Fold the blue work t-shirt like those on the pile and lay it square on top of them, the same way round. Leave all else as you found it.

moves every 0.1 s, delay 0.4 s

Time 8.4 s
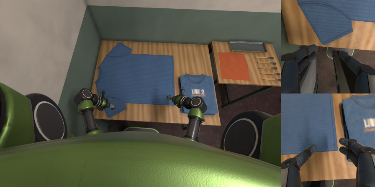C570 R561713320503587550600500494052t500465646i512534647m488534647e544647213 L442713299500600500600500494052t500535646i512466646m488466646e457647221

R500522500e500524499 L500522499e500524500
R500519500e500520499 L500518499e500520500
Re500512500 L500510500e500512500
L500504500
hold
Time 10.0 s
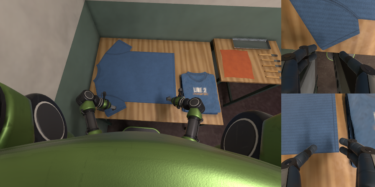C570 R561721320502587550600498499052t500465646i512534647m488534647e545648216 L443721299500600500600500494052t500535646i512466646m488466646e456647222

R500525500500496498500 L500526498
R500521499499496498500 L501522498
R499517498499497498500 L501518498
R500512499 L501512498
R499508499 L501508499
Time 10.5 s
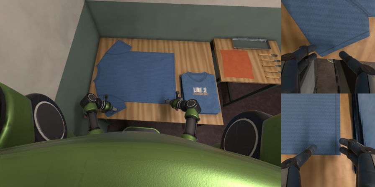C570 R562734320503586550600494505052t500465646i512534647m488534647e547649221 L443734299500600500600500494052t500535646i512466646m488466646e455648225

R500506499 L500505499
R500505500 L500505499
hold
hold
hold
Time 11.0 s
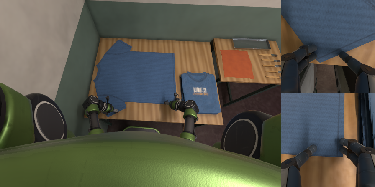C570 R561739320503587550599492508052t500465646i512534647m488534647e549650223 L443740298500600500600500494052t500535646i512466646m488466646e455648227

hold
R499501500500499499500t500505500i500495500m500495500 L500501500t500495500i500505500m500505500
R497501500500498499500 L500502500
R496501500500497499500t500505500i500495500 Lt500495500
R496501500500498499500t500501500i500499500m500499500 Lt500496499m500503500
Rt500511497i500492498m500492498 Lt500485496i500511498m500511498
Rt500519494i500485496m500484496 Lt500477492i500518495m500517495
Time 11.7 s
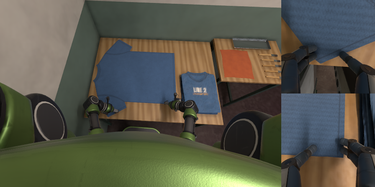C570 R561740320503587550599491509049t500467646i512532647m488533647e549650223 L443741299500600500600500494048t500533646i512468646m488468646e455648227

Rt500520494i500484496m500483496 Lt500480494m500516496
Rt500511497i500490498m500489498 L500500499t500491498i500509498m500509498
Rt500502501i500496500m500496500 Lt500501502i500502501m500502501
Rt500497503i500500502m500500502 Lt500505504i500499503m500499502
Rt500496503i500502502m500501502 Lt500505504i500498503m500497503
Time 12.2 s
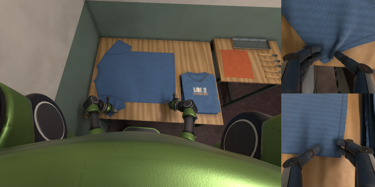C570 R560740320503587550599490511022t500482642i512520644m488522644e549650223 L443741298500600500600500494016t500515640i512482644m488482644e454649227

R500500499m500502502 Lt500504503i500498502
Rt500498502 L500500499
Rt500498502i500501501
Rt500498501 Lt500502501
Li500498501m500499501
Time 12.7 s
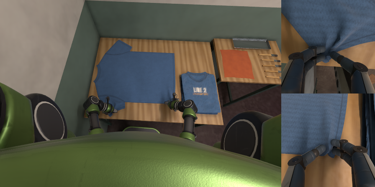C570 R560740320503587550599490511014t500485643i512515645m488515645e549650223 L443741298500600500600500494013t500515643i512485645m488485645e455648227

L501500499
hold
R500501499500499499500i500501501m500503502 Lt500502501m500498501
R498501499500497499500t500498501i500502501m500504502 Lt500503501i500497501m500497501
R496501499500496498500t500496501i500504501m500505502 Lt500505501i500496501m500496501
R495501500500496498500i500504500 Lt500505501i500495501m500495501
R496502500500497498500t500497500m500505501 Lt500505500m500495500
Rt500497500m500504501 Lt500504500i500496500
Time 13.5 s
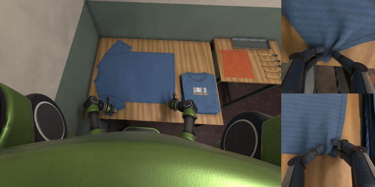C570 R560740320503587550599489512017t500482645i512517647m488516645e549650223 L443741298500600500600500494016t500517645i512484646m488484646e455648227

Lt500504500i500496500m500496500
Rt500497501m500503501
Rt500497501 Lt500502501
Lt500499500i500501500m500501500
Rt500497501 Lt500493498i500505499m500505499
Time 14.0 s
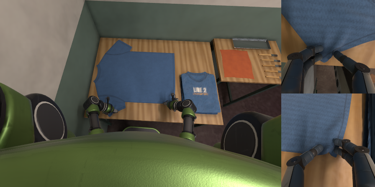C570 R558740320503586550598487516024t500479645i512521647m488520646e550650223 L443741298500600500600500494025t500522645i512480646m488479646e455648227

R499502500500499500500t500503501i500495500m500496501 Lt500486495i500511497m500511497
R498502500 Lt500478491i500517494m500517494
R496502500500498499500t500504500i500495500m500495500 Lt500479490i500518493m500518493
R496503499500498499500t500501500i500499500m500498500 Lt500485493i500514495m500514495
R496503499499498499500t500510496i500492497m500491497 Lt500492497
Rt500517492i500486494m500484494 Lt500493498i500507498m500507498
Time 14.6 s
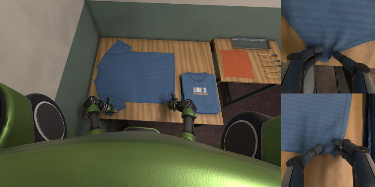C570 R558740320503586550598487517023t500480645i512519647m488521647e550650223 L443741298500600500600500494012t500514642i512485644m488485645e455648227

Rt500518492i500485494m500483494 Lt500495499i500506499m500506499
Rt500511495m500489496 Lt500497500i500504499m500504499
Rt500502500i500497500m500496500 Lt500499501i500503500m500503500
Rt500498502i500501501m500499501 Lt500502502i500501501m500501501
Rt500496503i500503502m500500501 Lt500504503i500500501m500499501
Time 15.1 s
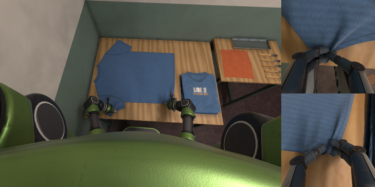C570 R557740320503587550597485519000t500494641i512508643m488511644e550650223 L443741298500600500600500494000t500504639i512493643m488493643e455648227

Rt500496503i500503502m500501502 Lt500504503i500499501
Rt500495503i500503502m500502502 Lt500504503m500498501
Ri500503502m500503502 Lt500503502i500498501
Rt500497502 Lm500498501
Rt500498501 Lt500502501i500498501
hold
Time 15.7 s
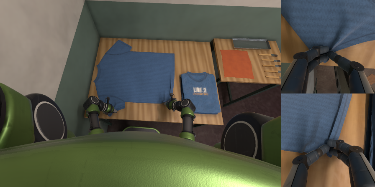C570 R557740320503587550597485519000t500493643i512507644m488508644e550650223 L443741298500600500600500494000t500508643i512493645m488493645e455648227

Rm500502502 Li500499501
R499502499t500507497i500494498m500497500 Lt500494497i500505498m500505498
Rt500515492i500488494m500490496 Lt500486493i500512495m500512495
R498503499t500522487i500482491m500484493 Lt500479488i500517492m500517492
R497503498t500517490
R497502498 Li500514493m500515493
Ri500489495
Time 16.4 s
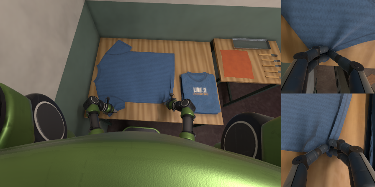C570 R557740320503587550597485519000t500495642i512505644m488508644e550650223 L443741298500600500600500494000t500506642i512494644m488493645e455648227

Lm500515493
hold
hold
Ri500489494
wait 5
L500499500
R499500499 L500495501
R499498500499501501500 L500489502501500500500
R500495502498502501500 L500484505502500500500
R500493504498502501500 L500482507
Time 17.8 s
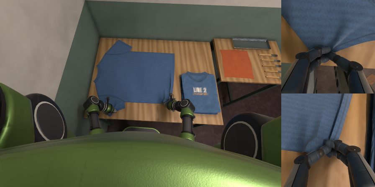C570 R556740320503587550597485519000t500499640i512502643m488507644e550649222 L443741298500600500600500494000t500504642i512497644m488495644e455648227

R501491505498503501500 L501480510502500500500
R501491506498503502500 L501478512502500500500
R501490507498503502500 L501477514502500500500
R501490507497503502500 L500477516503500500500
R500490508497503501500 L500478517
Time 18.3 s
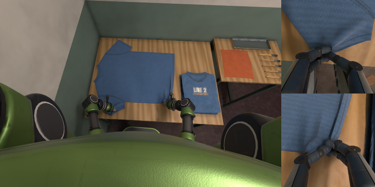C570 R556739321503588548598487517000t500498640i512502643m488506644e551650222 L443735300500600502600500494000t500503641i512497644m488496644e455648225

R501490509497503501500 L500478518503500499500
R500490509497504502500 L501479519503500499500
R500490509497504502500 L501479520503500500500
R500490509497504502500 L501479521503500500500
R501490510496503502500 L501479521503500500500
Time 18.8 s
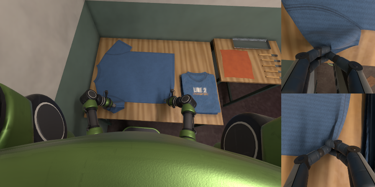C570 R556734324503590544599490513000t500498640i512502643m488506644e552650225 L444725307500600505600500494000t500503641i512496644m488496644e453649227

R501491510496504502500 L501479522503500499500
R502491511496504502500 L501480522503500500500
R501492511497504502500 L501481524503500500500
R501492511497503502500 L501482524503500500500
R501492511497503501500 L502482524503500499500
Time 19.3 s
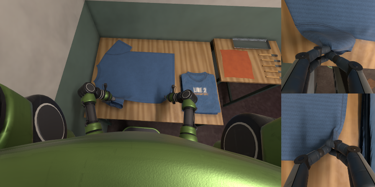C570 R557730328503592538600494508000t500498640i512502643m488506644e553651229 L444715317500599510600500494000t500503641i512496644m488496644e451650231

R501492511497504501500 L502482524503500499500
R501493510497504501500 L502483524503500500500
R502493510497503502500 L502484525503500500500
R502493510497503502500 L502485525
R502494511497503502500 L501485526502500499500
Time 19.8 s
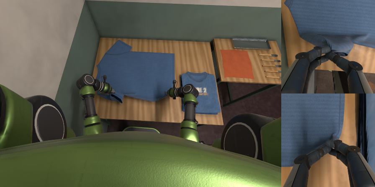C570 R557727334503594533600496502000t500498640i512502643m488506644e554651235 L445707328501599514600500494000t500503641i512496644m488496644e448651239

R501495511498503501500 L501487524502500500500
R501496510498502501500 L501490523503500500500
R501496509498502501500 L502492520
R501497507498502501500 L502494517
L501495511501500500500
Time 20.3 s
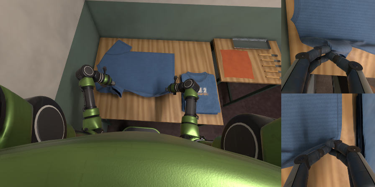C570 R558724339502596528600499497000t500498640i512502643m488506644e556651240 L445700340501598518600500494000t500503641i512496644m488496644e446651248

hold
hold
R500499499
hold
hold
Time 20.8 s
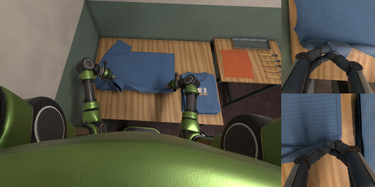C570 R558723342501597526600500494000t500498640i512502643m488506644e557651244 L446697348501598520600500494000t500503641i512496644m488496644e445651254

hold
hold
hold
hold
hold
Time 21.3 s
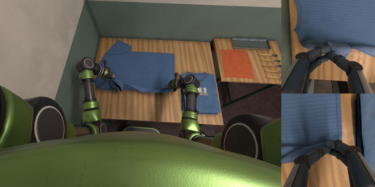C570 R558723342501597526600500494000t500498640i512502643m488506644e557651244 L446697349501598520600500494000t500503641i512496644m488496644e445651254

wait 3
R500499499e500506500 L500499499e500506501
Re500511499 Le500511501
Re500517498 Le499516502
Re500519498 L500498499e499519503
Re500521498 Le499521504
Re500523499 Le499522505
Re500523499 Le499523506
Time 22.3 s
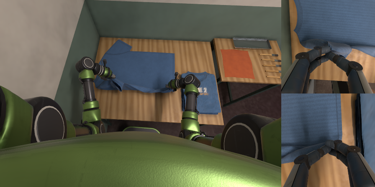C570 R558720342501597526600500494000t500498640i512502643m488506644e556652243 L446694349501598521600500494000t500503641i512496644m488496644e445652254

Re500522500 L500500499e499522506
Re500520501 Le499520506
Re500517501 Le499516505
R500500500e500513501 Le499512505
Re500508501
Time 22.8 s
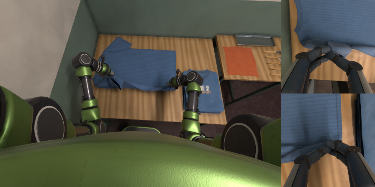C570 R558710342502597526600500494000t500498640i512502643m488506644e556652242 L446684348501598521600501494000t500503641i512496644m488496644e444652256

L500500499
hold
hold
hold
hold
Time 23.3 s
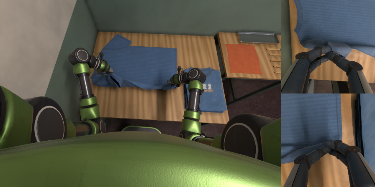C570 R558704342502597526600500494000t500498640i512502643m488506644e556652242 L446678349501598521600500494000t500503641i512496644m488496644e444651258

R500501502499500500500 L501503506
R501502505 L502507514501499499500
R501502508498500500500 L502508520
R502502509498500500500 L501508522
R504502509497500500500 L501508523
R506503509497500500500 L500509524501500500500
R508504509497500500500 L500510524
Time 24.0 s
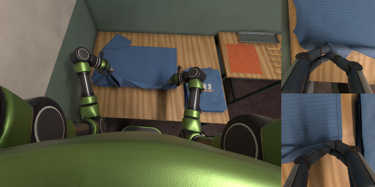C570 R558705344501597525600500494000t500498640i512502643m488506644e557651245 L447680353501598521600500495000t500503641i512496644m488496644e443651261

R508504510497500500500 L499512525
R509504510497500501500 L499514525501500500500
R509504510497500501500 L499515525
R509505511497500500500 L499515524
R508506510497500500500 L499515524
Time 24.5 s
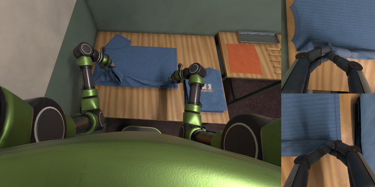C570 R561706349501598520600500494000t500498640i512502643m488506644e559651252 L447685364501598521600500495000t500503641i512496644m488496644e442649270

R506506511497500500500 L499516523501500500500
R505506510497500500500 L500517523
R503506510497500500500 L501518522
R502507510496500500500 L502518522501500500500
R502507510496500500500 L502518521
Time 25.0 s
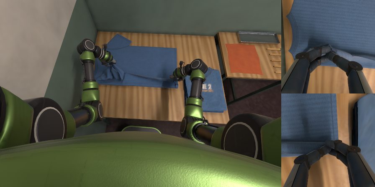C570 R565709354501599515600500494000t500498640i512502643m488506644e561649260 L446693376502598522600500495000t500503641i512496644m488496644e441646279

R502507510497500500500 L502519520
R502508508497500500500 L502520519501500500500
R501508508497500500500 L501520519502500500500
R501507507497500500500 L501519519
R500507507497500500500 L501519517
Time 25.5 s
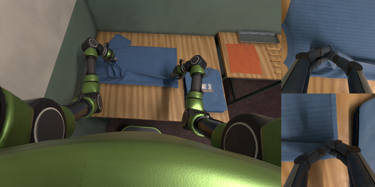C570 R566713358500600509600500494000t500498640i512502643m488506644e563647269 L447702386502597522600500494000t500503641i512496644m488496644e440642289

R500507506497500500500 L501519515
R500508505497500500500 L500519513
R500507505 L500518512
R500507504498500500500 L501517510501500500500
R501506503 L501516507
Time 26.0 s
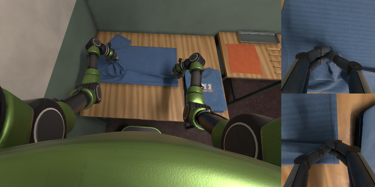C570 R566717362500600504600500494000t500498640i512502643m488506644e564644276 L447711395502597524600500494000t500503641i512496644m488496644e439636299

R501505502498500501500 L500514503
L500509501
hold
hold
L500498498
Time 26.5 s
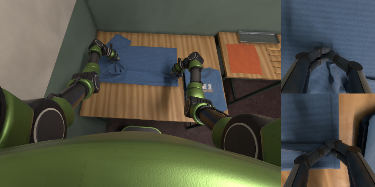C570 R566720364500600500600500494000t500498640i512502643m488506644e565641281 L448720399502597524600500494000t500503641i512496644m488496644e438629308

hold
hold
hold
hold
hold
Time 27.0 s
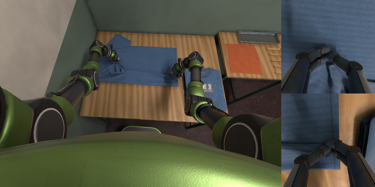C570 R566720364500600500600500494000t500498640i512502643m488506644e566641282 L448721400502597524600500494000t500503641i512496644m488496644e438628309

L500498498
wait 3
R500499501 L501496501501500500500
R500498503 L501493504503500500500
R501497505 L502492507504500500500
R501497506 L502493509505500500500
R501497507 L503495510505500500500
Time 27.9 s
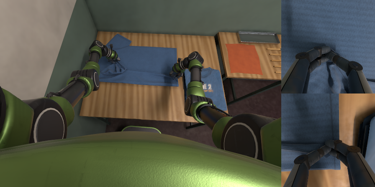C570 R566720364500600500600500494000t500498640i512502643m488506644e566641282 L447721399502597524600500494000t500503641i512496644m488496644e438629309

R500498507 L503497510505500500500
R500500506 L503500510505500499500
R500501506 L502502509505500499500
R501501505 L502504507505500500500
R501501504 L501504505504500500500
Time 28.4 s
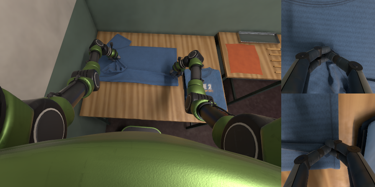C570 R567720367499600500600500494000t500498640i512502643m488506644e566639285 L448718404502595530600500494000t500503641i512496644m488496644e439628310

L501503502503500500500
R500500501
hold
hold
hold
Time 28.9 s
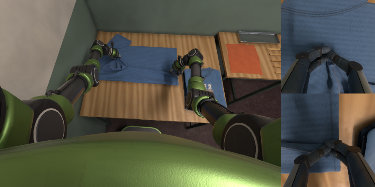C570 R567720370499600500600500494000t500498640i512502643m488506644e567637288 L450720408502593537600500494000t500503641i512497644m488496644e438624314

hold
hold
L500497497
hold
L500498497
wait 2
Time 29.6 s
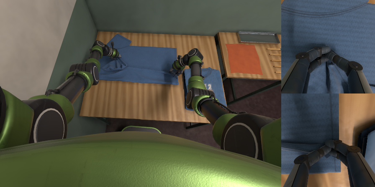C570 R567721370500600500600500494000t500498640i512502643m488506644e567637289 L449720408502593538600500494000t500503641i512497644m488496644e438624314

hold
R500496498 L500492497
R500494496501500500500 L500486494499500500500
R500492495 L500481490
R500492493 L500478487499500500500
R499491492501500500500 L500477484499500500500
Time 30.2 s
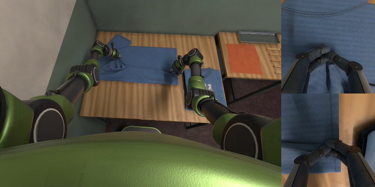C570 R567720370499600500600500494000t500498640i512502643m488506644e567637288 L449720408502593538600500494000t500503641i512497644m488496644e439626312

R499491492502500499500 L499476483498500500500
R499491491 L499476481498500500500
R499492490501500500500 L499476479498500500500
R500491489501500500500 L499476476498500500500
R500490488502500500500 L499476475497500500500
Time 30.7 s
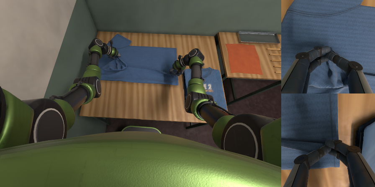C570 R567717368500600502600500494000t500498640i512502643m488506644e566640283 L449710403502593536600500494000t500503641i512497644m488496644e440635300

R499490487 L498477473
R498491486502500500500 L498478471497500500500
R498491486 L497479470
R499491485502500500500 L498479469497500500500
R499492485 L498479467
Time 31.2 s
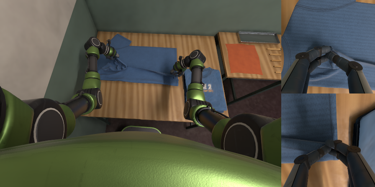C570 R566713363500600504600500494000t500498640i512502643m488506644e564644276 L449699392502595533600500494000t500503641i512497644m488496644e440642289

R499492484502500500500 L498479465497500500500
R500492484502500500500 L498479463497500500500
R500493482502500500500 L497479461497500501500
R499494481 L497481459497500501500
R498494479502500500500 L498484457497500500500
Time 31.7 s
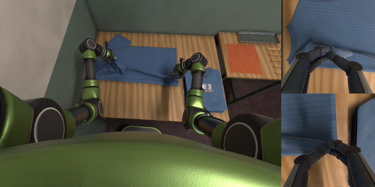C570 R566709357500600507600500494000t500498640i512502643m488506644e563647268 L448690378502596529600500494000t500503641i512497644m488496644e441647277

R498496478 L498491456
R499499478502500500500 L498498455498500500500
R499502480 L499506457498500500500
R499505481502500500500 L500512460498500500500
R499506482 L499515463498500500500
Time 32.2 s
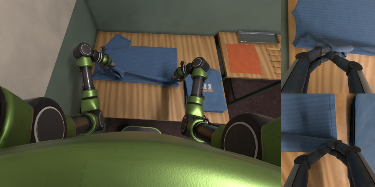C570 R565707348500600510600500494000t500498640i512502643m488506644e561650258 L446682359502597526600500495000t500503641i512497644m488496644e443650264

R499506484 L499515466
R499506486501500499500 L498514469
R499506487 L498515472499500500500
R499506488502500500500 L498515475
R500505490 L498514478498500500500
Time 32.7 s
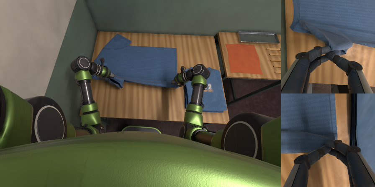C570 R565709341500599512600501494000t500498640i512502643m488506644e558651250 L446687342502597523600500495000t500503641i512497644m488496644e446651247

R500505491 L499513481
R500504493501500500500 L499510485
R499502496 L499505493
R499499499 L499497502
R500497502499500500500 L500493509
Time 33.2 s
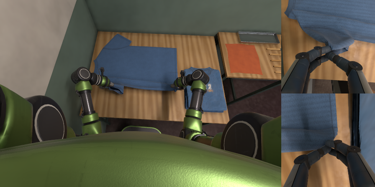C570 R565711336500599514600500494000t500498640i512502643m488506644e557651244 L445694331502598522600500495000t500503641i512497644m488496644e449651237

R500497504 L500491513
R500497505498500500500 L501490516
R500497506 L502489518
R501496507 L502488521
R501496507499500500500 L502488523
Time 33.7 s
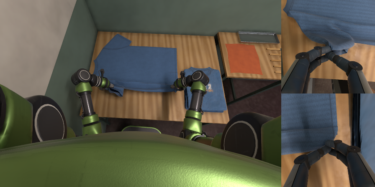C570 R565711336500599514600500494000t500498640i512502643m488506644e557651245 L445693332501598521600500495000t500503641i512497644m488496644e448651239

R501497508498500500500 L501488527
R501497510 L501491530
R501499512498500500500 L501496533500500500500
R501501513 L502503534
R501503514498500500500 L502509536499500500500
